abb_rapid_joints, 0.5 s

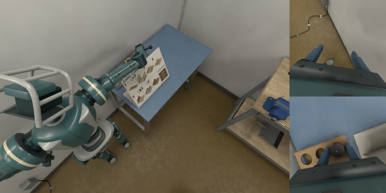R joints 86 101 -124 65 -94 47 70, 170 -796 902, -4 -35 -94, -99 14 -1, 48. L joints 41 58 -122 97 1 -48 -26, 225 383 667, 26 22 -94, 76 -65 5, 90. Torso joints 489. Base. Camera -418 -126 1975, 29 -31 -90, -75 -66 -2
T_ROB_R: MoveAbsJ [86.3,101.2,-124.3,64.5,-94.1,46.7,70.1], vmax, fine, tool0;
T_ROB_R: g_MoveTo 48.2;
T_ROB_L: MoveAbsJ [40.9,58.5,-122.4,97.3,1.3,-47.9,-26.3], vmax, fine, tool0;
T_ROB_L: g_MoveTo 90.3;
Set_torso [489.1];
Set_base [0.0,0.0,0.0];

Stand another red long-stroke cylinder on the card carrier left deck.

T_ROB_R: MoveAbsJ [87.2,107.5,-111.5,74.3,-105.1,60.1,72.2], vmax, fine, tool0;
T_ROB_R: g_MoveTo 53.2;
T_ROB_L: MoveAbsJ [41.0,58.5,-122.4,97.4,1.5,-47.9,-26.4], vmax, fine, tool0;
Set_base [-0.2,0.0,0.0];
